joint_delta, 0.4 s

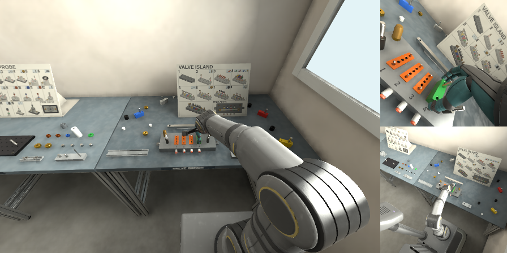R joints -13 -2 3 120 -20 28 30, 466 103 57, 0 0 -100, 100 2 0, 60, tips 13 3 105, 17 76 105, 3 75 105. Torso joints 425. Base. Camera 21 156 551, 72 -2 -69, -3 -100 0

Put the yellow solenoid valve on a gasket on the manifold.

R501493498495503513499507t500496500i500505500m501505500
